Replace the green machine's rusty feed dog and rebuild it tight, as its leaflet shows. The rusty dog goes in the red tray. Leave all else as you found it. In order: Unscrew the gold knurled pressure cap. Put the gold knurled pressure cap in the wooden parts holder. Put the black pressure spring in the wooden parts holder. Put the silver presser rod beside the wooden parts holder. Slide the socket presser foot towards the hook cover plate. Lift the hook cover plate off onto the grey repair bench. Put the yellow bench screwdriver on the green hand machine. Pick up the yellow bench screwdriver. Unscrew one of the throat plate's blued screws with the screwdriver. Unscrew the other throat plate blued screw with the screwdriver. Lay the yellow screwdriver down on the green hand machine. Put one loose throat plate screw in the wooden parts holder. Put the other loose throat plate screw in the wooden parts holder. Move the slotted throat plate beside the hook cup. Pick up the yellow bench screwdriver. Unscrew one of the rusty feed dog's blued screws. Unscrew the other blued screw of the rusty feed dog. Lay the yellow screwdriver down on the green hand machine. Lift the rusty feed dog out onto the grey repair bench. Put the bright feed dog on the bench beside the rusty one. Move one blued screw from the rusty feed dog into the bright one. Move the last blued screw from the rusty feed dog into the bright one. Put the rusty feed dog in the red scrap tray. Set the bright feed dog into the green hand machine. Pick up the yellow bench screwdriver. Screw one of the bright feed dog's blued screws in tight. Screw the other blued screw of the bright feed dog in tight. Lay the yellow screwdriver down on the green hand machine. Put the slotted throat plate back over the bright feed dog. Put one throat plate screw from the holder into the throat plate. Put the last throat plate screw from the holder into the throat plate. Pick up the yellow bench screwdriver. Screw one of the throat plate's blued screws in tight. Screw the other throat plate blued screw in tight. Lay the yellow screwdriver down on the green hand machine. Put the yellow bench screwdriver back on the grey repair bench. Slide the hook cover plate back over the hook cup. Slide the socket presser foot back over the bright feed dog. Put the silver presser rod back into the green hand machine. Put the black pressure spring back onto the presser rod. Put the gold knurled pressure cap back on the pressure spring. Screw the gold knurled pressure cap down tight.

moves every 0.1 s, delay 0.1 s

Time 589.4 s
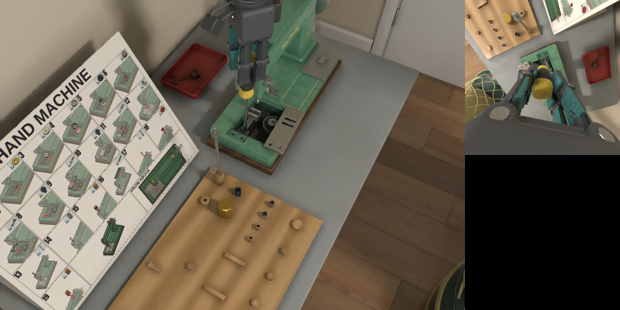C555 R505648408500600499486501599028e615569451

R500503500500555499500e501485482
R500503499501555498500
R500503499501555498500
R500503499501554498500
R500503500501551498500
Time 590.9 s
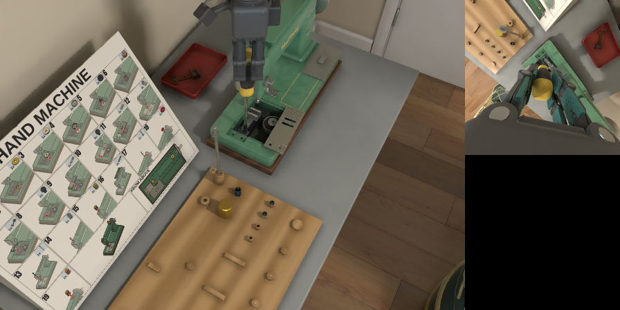C555 R505647408500600500477500597028e614572454

R500500500500449501500
R500499501500449500500
R500500501500449500500
R500500500500449500500
R500500500500448500500
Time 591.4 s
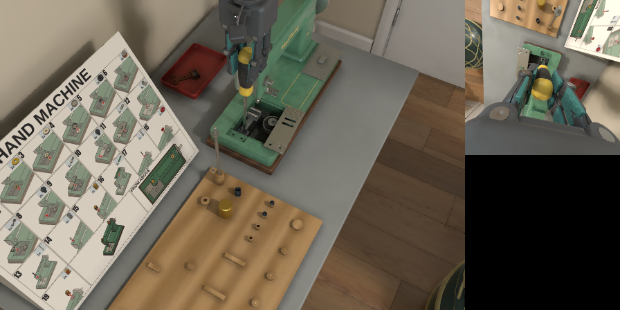C555 R505647408500600500406500534028e613579459

R500500500500448501500
R500500500500453500500e500504502
R500499500500462500500
R499498499500472500500
R500500500500483500500
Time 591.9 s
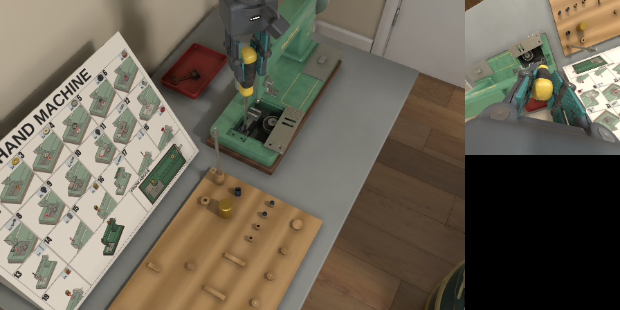C555 R505647408500600500410500456028e612583461

R500500501500492500500
R500500500500497500500
hold
hold
hold
R501500500500507500500e502495499
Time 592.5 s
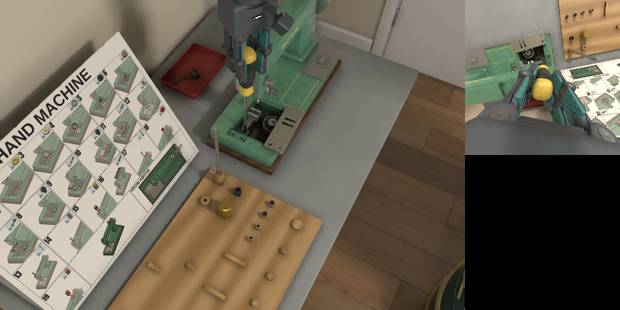C555 R505647409500600500414500450028e612584461

R501502500500513500500
R501502499500509500500
R501502499500505500500
R500502500500511500500
R501502500500520500500
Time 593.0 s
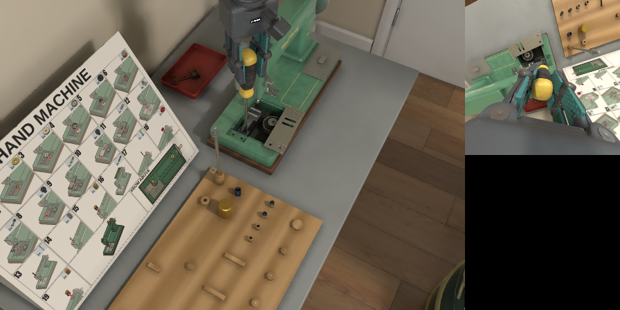C555 R505648409500600500407500464028e612583461

R501501499500533500500
R501500498500545500500
R501500498500550499500
R501501498500552499500
R500501498500553499500e502485488
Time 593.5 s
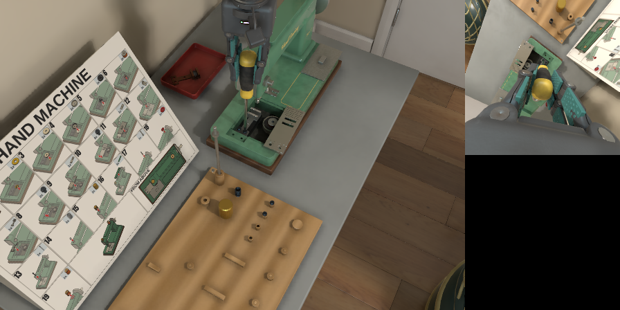C555 R505649408500600500408500539028e614577458

R500501499500553499500
R500501499500552499500
R500501499500553499500
R500501499500553499500
R499501499500553499500e501485482
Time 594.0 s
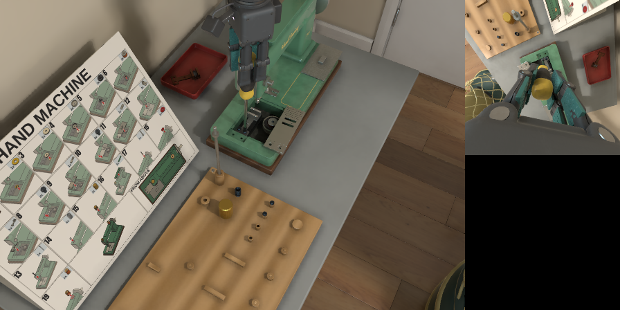C555 R505649408500600499486501599028e615569452

R499501499501552499500
R500501499501552499500
R500501500501553499500
R500501501500554499500
R500500500500545498500
